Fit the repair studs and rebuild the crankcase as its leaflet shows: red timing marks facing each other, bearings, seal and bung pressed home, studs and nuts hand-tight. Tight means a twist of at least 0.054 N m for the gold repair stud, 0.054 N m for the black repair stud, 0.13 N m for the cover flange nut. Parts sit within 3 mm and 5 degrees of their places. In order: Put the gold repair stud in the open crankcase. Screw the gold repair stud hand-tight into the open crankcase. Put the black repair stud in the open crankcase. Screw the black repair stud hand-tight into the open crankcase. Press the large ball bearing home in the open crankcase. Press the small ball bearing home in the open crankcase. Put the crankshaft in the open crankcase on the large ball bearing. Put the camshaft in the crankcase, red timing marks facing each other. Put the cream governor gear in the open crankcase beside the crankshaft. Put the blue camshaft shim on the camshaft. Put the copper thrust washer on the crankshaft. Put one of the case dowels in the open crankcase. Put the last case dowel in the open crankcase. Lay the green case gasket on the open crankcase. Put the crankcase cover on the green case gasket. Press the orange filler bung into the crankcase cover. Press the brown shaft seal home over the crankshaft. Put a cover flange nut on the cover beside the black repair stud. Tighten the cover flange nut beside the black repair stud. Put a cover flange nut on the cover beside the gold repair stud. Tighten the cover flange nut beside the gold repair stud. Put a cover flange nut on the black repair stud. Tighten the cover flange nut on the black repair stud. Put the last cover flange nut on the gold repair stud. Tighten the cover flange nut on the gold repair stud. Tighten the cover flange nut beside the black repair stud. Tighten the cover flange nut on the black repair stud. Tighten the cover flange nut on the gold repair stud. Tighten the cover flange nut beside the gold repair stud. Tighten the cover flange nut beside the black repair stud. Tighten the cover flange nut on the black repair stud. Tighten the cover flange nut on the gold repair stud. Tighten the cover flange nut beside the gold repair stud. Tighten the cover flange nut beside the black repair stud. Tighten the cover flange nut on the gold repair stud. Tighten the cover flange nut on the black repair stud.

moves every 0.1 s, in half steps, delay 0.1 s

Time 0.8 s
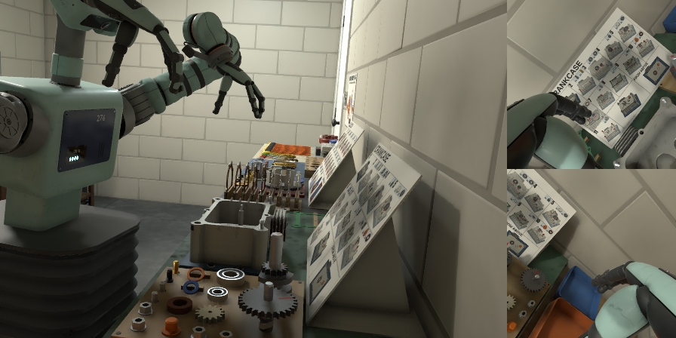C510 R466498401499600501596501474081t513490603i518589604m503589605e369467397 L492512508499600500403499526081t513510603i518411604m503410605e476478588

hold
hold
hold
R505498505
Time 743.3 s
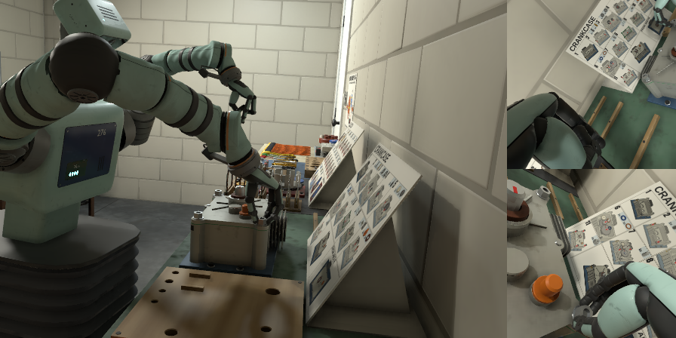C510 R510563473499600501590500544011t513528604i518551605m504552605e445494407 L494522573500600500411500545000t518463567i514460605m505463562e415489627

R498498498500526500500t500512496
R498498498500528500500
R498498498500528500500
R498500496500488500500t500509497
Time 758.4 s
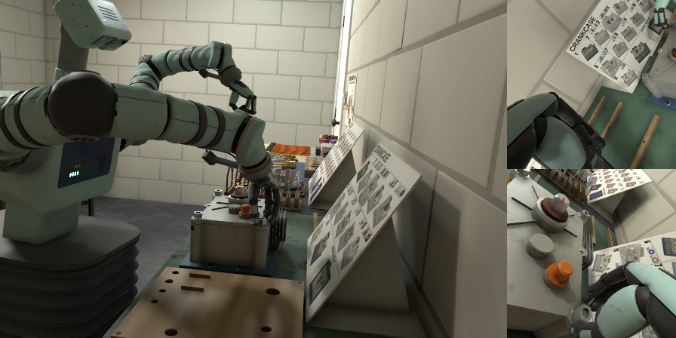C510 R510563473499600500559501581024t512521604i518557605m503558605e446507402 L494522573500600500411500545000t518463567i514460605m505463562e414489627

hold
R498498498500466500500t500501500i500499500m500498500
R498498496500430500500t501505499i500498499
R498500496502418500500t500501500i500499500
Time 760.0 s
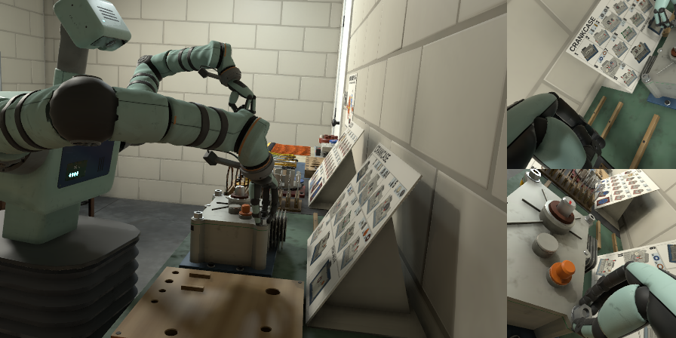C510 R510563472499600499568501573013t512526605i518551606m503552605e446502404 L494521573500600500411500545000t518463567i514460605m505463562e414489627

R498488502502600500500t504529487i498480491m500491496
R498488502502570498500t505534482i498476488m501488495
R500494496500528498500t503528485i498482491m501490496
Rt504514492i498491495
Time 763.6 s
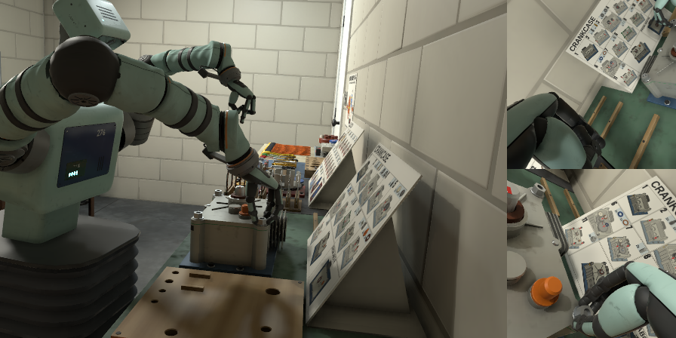C510 R509563473499600501593500537010t513528605i518549606m503552606e445495407 L494522573500600500411500545000t518463567i514460605m505463562e415489627

R500500494500504500500t504534482i498479489m501487494
R500500494t504531484i499482491
Rt504529485
Rt504523488i499490495m500490496
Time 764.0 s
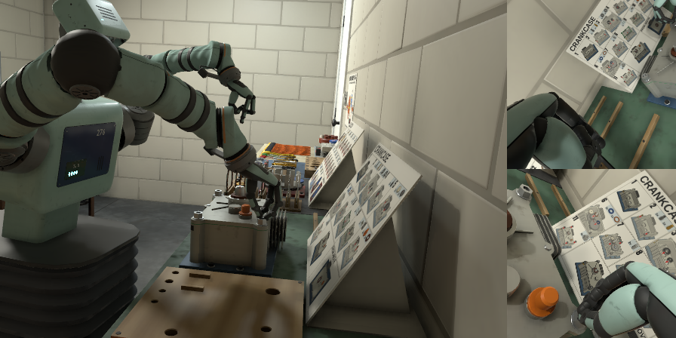C510 R510561474500600501594499533000t512551595i517534599m504546603e445493409 L494522573500600500411500545000t518463567i514460605m505463562e415489627

Rt503502499i500501501m500497499
R495506490t500480510i501513505m500510505
Rt498467513i502521507m499515506
R496506500t499468511i502522506m499516506
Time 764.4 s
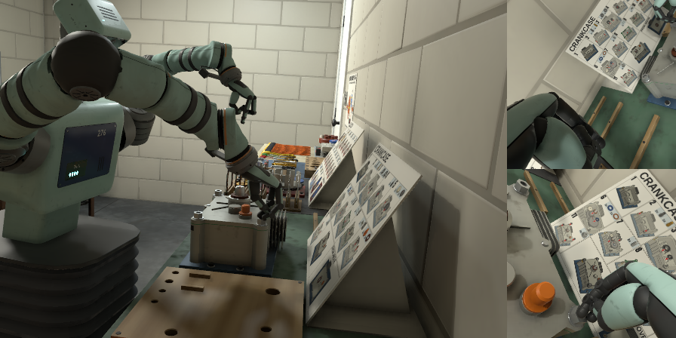C510 R510562472500600501595499532000t512550596i518538600m503544601e445493408 L494522572500600500411500545000t518463567i514460605m505463562e415489627

Rt501477506i501517504m500511503
Ri500510502m501506501
Ri499502500m501501500
hold
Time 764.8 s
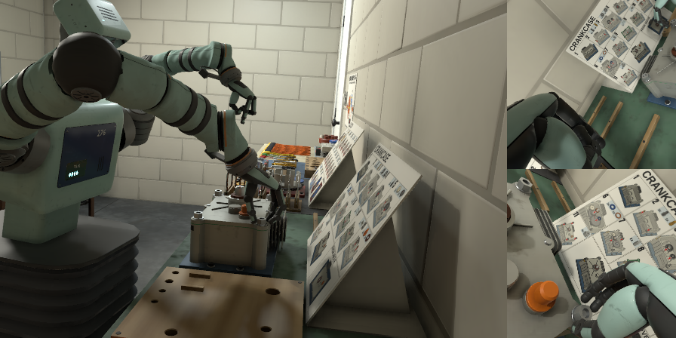C510 R510563473499600501595500532022t512523604i519558605m503557605e445494408 L495522573500600500411500545000t518463567i514460605m505463562e415489627

Ri499499500
hold
R496496500500496500500
R498498498500468500500
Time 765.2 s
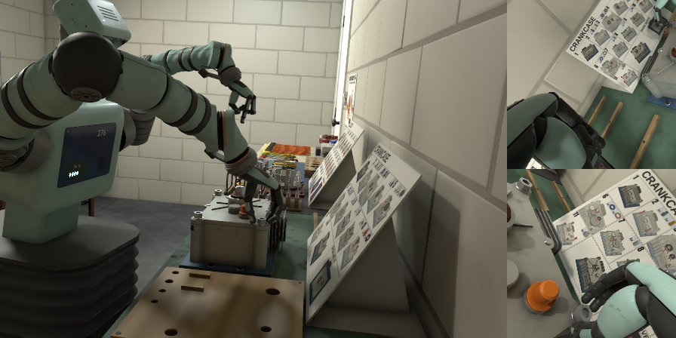C510 R510563473500600501594500533022t512522605i518557605m503557605e445494408 L494521573500600500411500545000t518463567i514460605m505463562e414489627

R498500496500436500500
R498500496500422500500
R498498496500418500500
R498498496502418500500
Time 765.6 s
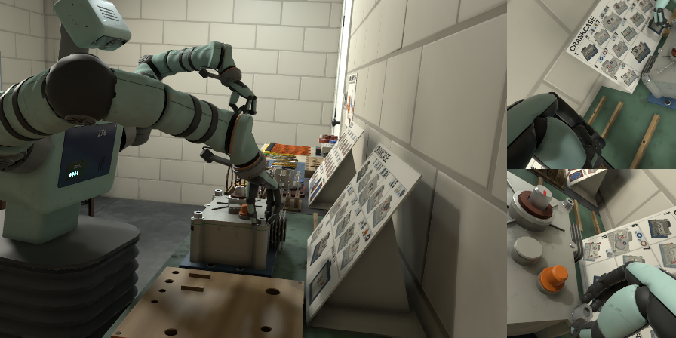C510 R510563472499600499569501572022t512522605i518557605m503557605e445501403 L494522573500600500411500545000t518463567i514460605m505463562e415489627

R498498498502422500500
R498498500502448500500
hold
hold
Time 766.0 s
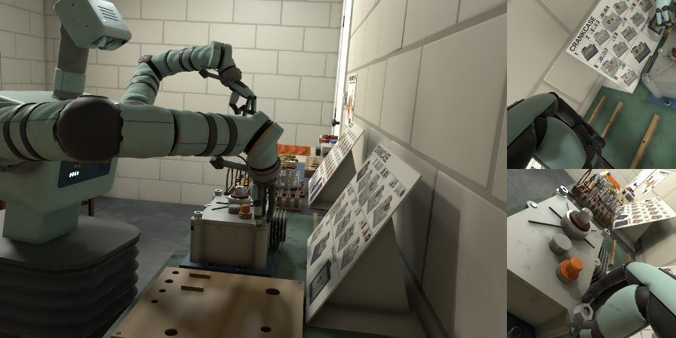C510 R510563472499600500529500596022t512522605i518557605m503557605e448514403 L494522573500600500411500545000t518463567i514460605m505463562e414489627

R496496498500500500500
hold
Rt500498500i500502500m500502500
R496488498
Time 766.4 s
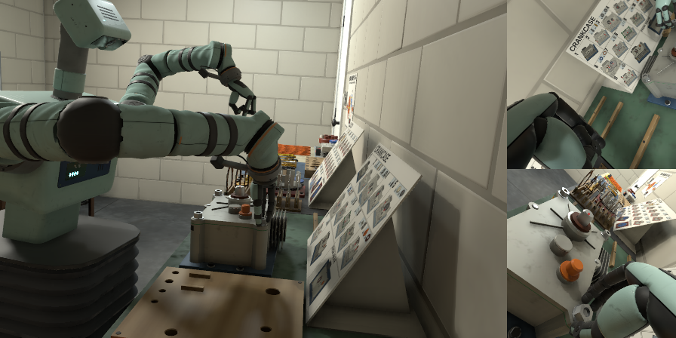C510 R509563472499600500529500596022t512522605i518557605m503557605e449515403 L494522573500600500411500545000t518463567i514460605m505463562e414489627

R494474498
R476458502
R452448503
R424460507500498500500e468464472
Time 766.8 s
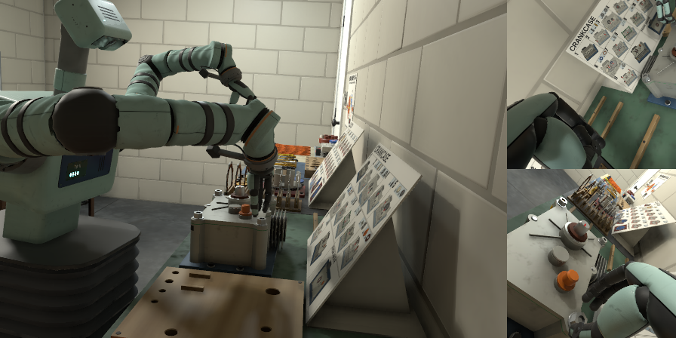C510 R506557473499600500529500596026t512520605i518559605m503558605e447512402 L494522573500600500411500545000t518463567i514460605m505463562e414489627

R402482509500496500500e459468465
R398494507500496500500
R404500505500496502500
R424514503
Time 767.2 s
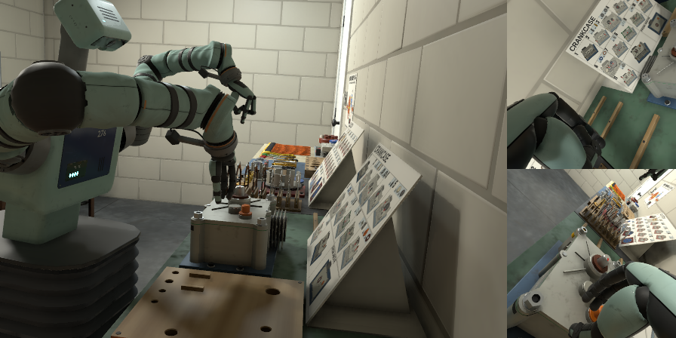C510 R486553475501600500527500596026t512520605i518559605m503558605e438505395 L494522573500600500411500545000t518463567i514460605m505463562e414489627

R446528504500498502500
R472532502
R490530501
R496524500
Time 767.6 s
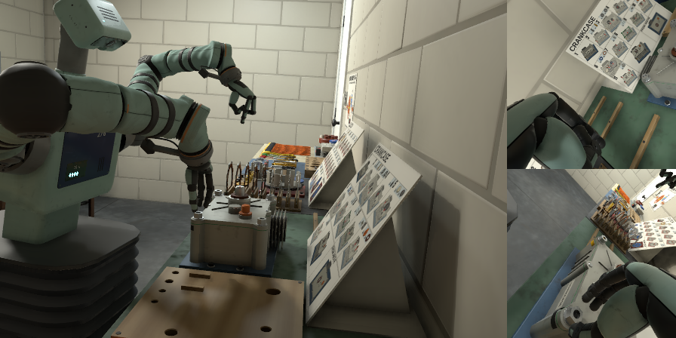C510 R477559475500600500526500597026t512520605i518559605m503558605e434505391 L494522573500600500411500545000t518463567i514460605m505463562e415489627

R498516500
R496508500
hold
hold
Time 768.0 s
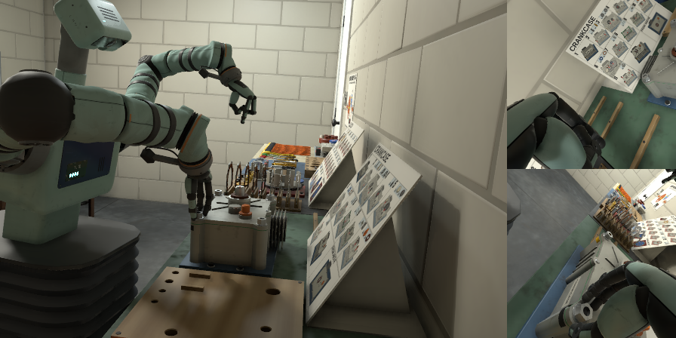C510 R477563476499600500526500597026t512520605i518559605m503558605e435508391 L494522573500600500411500545000t518463567i514460605m505463562e415489627

hold
Rt500506500i500495500m500495500
hold
R498496500500502500500t500506500i500494500m500495500
R498496500500504500500t500505500i500498500m500495500
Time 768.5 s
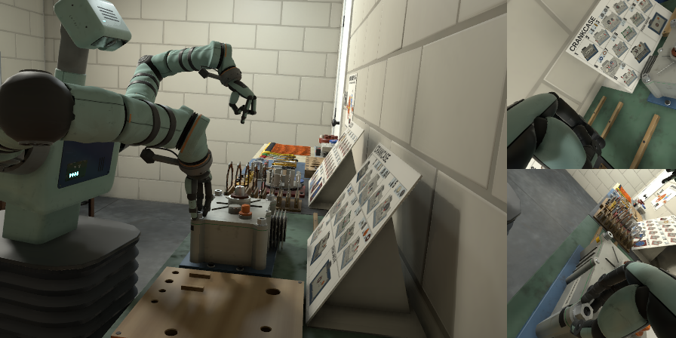C510 R477563476499600500526500597018t512524605i518555606m503555605e435508391 L494522573500600500411500545000t518463567i514460605m505463562e415489627

R498498500500508500500t501503499i500497499m500499500
R498498498500516500500t502514495i499490496m500496498
R498498498502520500500t503525489i499482493m500492496e494480502
R496496500502522500500t504530485i499478491m501490495
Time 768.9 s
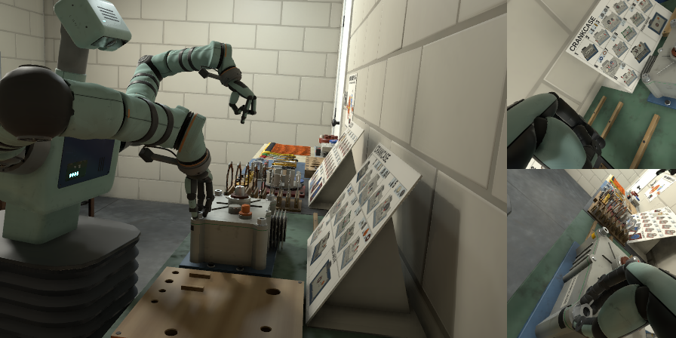C510 R477563476499600500535500594012t513528604i518553605m503553605e435506391 L494522573500600500411500545000t518463567i514460605m505463562e415489627

R498496500500524500500t504530484i499479490m501490495
R498496500498522498500t505531483i500477489m501488494
R496496500500522498500i504478490m501488495
R496496500500522500500t503524489i504482493m500491496
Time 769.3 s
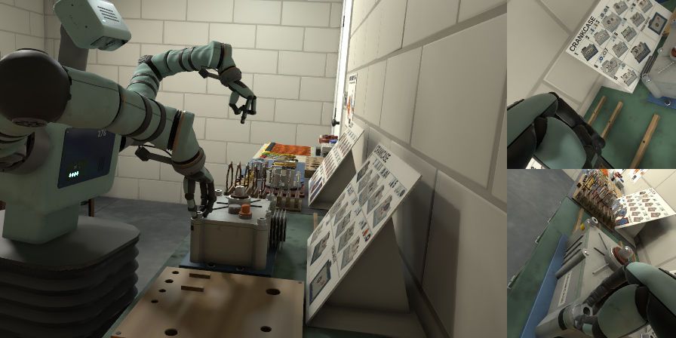C510 R477563476500600500550500586010t512529604i514552605m503552605e434502392 L494522573500600500411500545000t518463567i514460605m505463562e415489627

R496496500500522502500t503526487i502481492
R496496500500522500500t504527487m500491496
R496496502500522500500m501495498
R498496502500522500500t505521491i501484494m501497499
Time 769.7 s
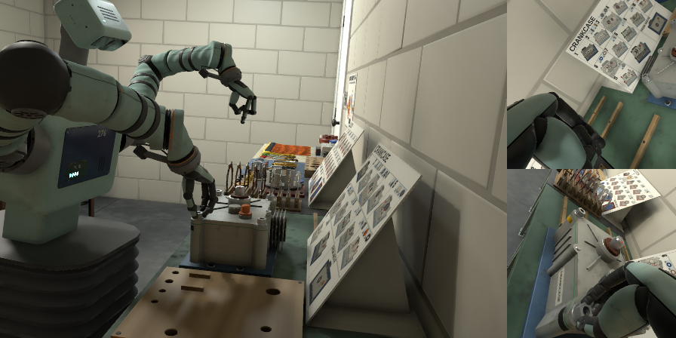C510 R477563476499600501565500576008t510530603i516552605m503549603e433499393 L494522573500600500411500545000t518463567i514460605m505463562e415489627

R498496500500522500500t505517494i502487496m501498500
R496496500500522500500t505518493i501486495m500497499
R496498502500522500500t506519493
R496498502498524500500t506518493
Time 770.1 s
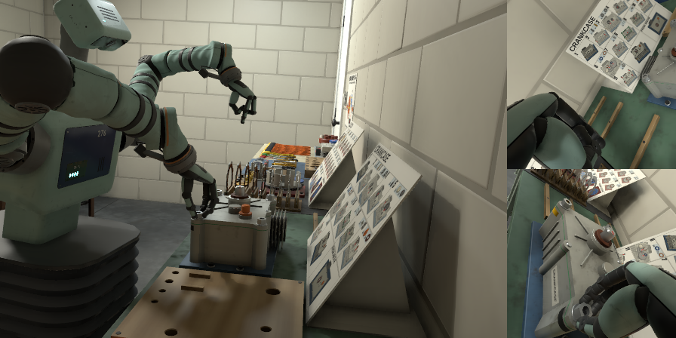C510 R477563476499600501577500564009t510529604i519552605m503550604e434497394 L494522573500600500411500545000t518463567i514460605m505463562e415489627

R496496500498524500500i498488496
R498496500500522500500t507517494m501497499
R498496500500522500500m501498499
R498498500500522500500
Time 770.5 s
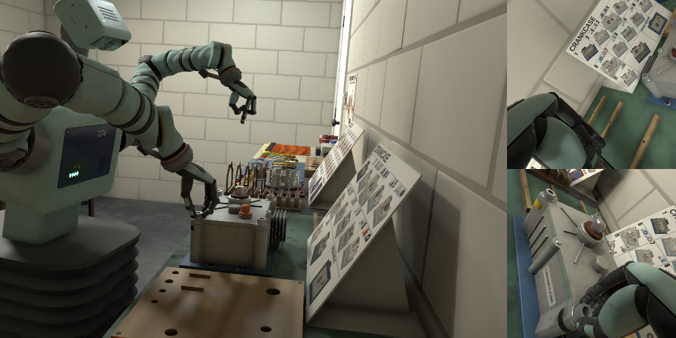C510 R477563476499600501587500549009t510529604i518552605m503550604e435496396 L494522573500600500411500545000t518463567i514460605m505463562e415489627

R498498500500522500500t506516494m500498499
R498498500498522500500i499488496
R498498500498522500500
R498496500500522500500
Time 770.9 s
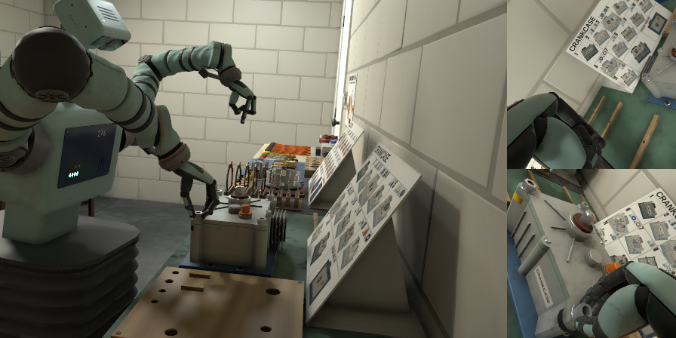C510 R477563476500600501594500534009t511529604i517552605m503549604e437494399 L494522573500600500411500545000t518463567i514460605m505463562e415489627

R498496500500522500500t506517493i500487495
R498498500500524500500
R498498500500524500500
R498496502498522500500t506518493
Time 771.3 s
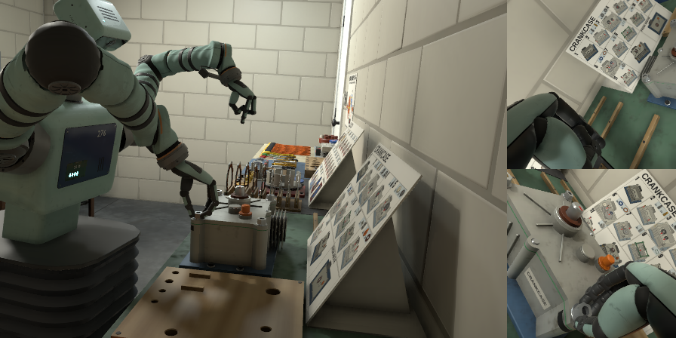C510 R477563476500600501599500517009t511529604i519552605m503549604e439491403 L494522573500600500411500545000t518463567i514460605m505463562e415489627

R498496502498522500500t506520492i498486495
R500496500500522500500i498486494
R498498500500498500500t503519492i498487495m500495498
hold
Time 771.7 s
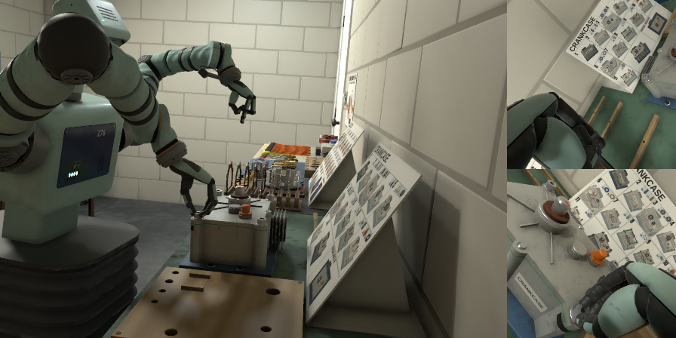C510 R477562476500600501600500502003t513533602i518549604m503549604e441488408 L494522573500600500411500545000t518463567i514460605m505463562e415489627

Rt502514494
Rt502505498i500492497
Rt503504499m501497499
hold
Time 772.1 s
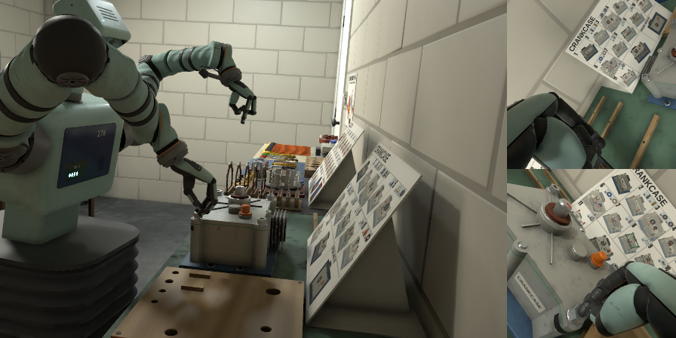C510 R477562476500600501600499507000t512548597i517537600m502544602e441489406 L494522572500600500411500545000t518463567i514460605m505463562e415489627

Rt503500501i500500501
Rt502495503i500503502m501501501
Rt502490505i500506503m501503502
Rt502488505i500507503m501504502
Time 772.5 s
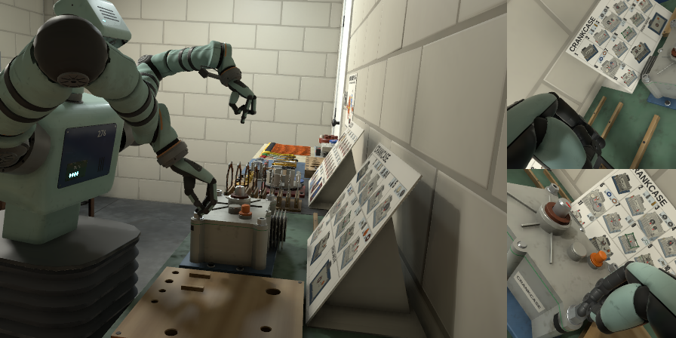C510 R477562475501600501600499507000t511548598i517538601m503543602e441489406 L494522572500600500411500545000t518463567i514460605m505463562e414489627

R496504504t502489504i500506503
R498500504t502489503i500507502m501505501
R502498504t501486503i500510502m501507501
Rt501487503i500511502m500508501
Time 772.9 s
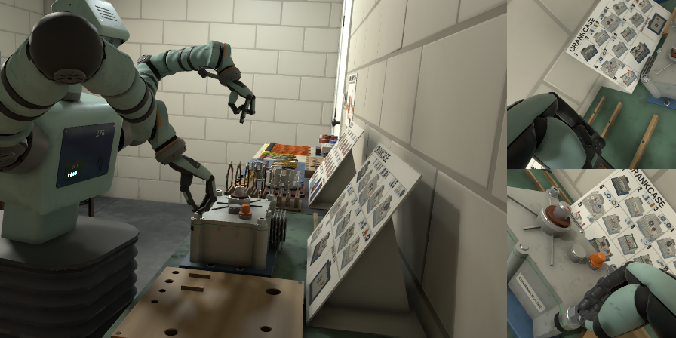C510 R476561476501600501600499507001t512534602i518546604m503549604e440488406 L494522573500600500411500545000t518463567i514460605m505463562e415489627

Rt500490502i500510502
Rt500494501
hold
hold
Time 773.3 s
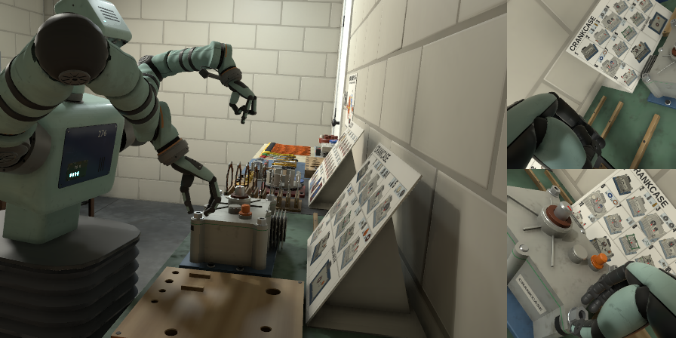C510 R477561476500600501600500507021t513523605i518556606m503556605e440488406 L494522573500600500411500545000t518463567i514460605m505463562e415489627

R496498500500460500500
R496502500500420500500
R498504496500408500500
R498504494500408500500
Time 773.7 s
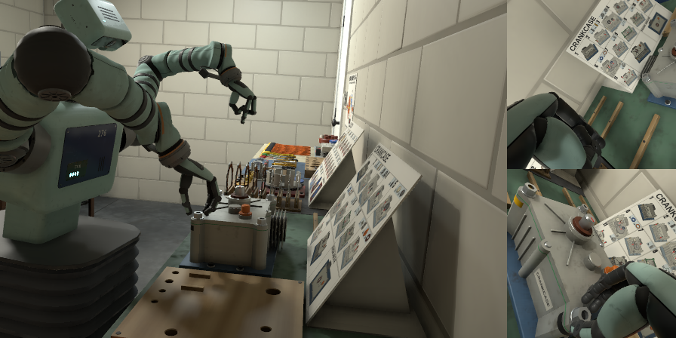C510 R476562476499600500590501544022t513522605i518557606m503556605e437494399 L494522573500600500411500545000t518463567i514460605m505463562e415489627

R498506496502406500500
R498506500502412500500
R500500502504446500500
R500500500502482500500
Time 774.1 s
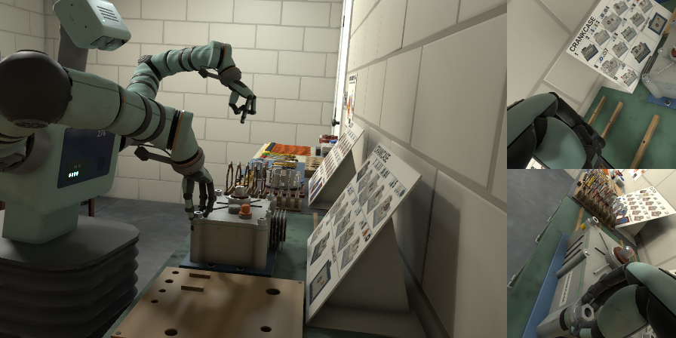C510 R476563476499600500545501589022t513522605i518557606m503556605e434502392 L494522573500600500411500545000t518463567i514460605m505463562e415489627

hold
hold
R498500498500502500500t500504500i500496500m500497500
R498500498500510500500t500506500i500494500m500495500
R498500498498544500500i500494500m500495500
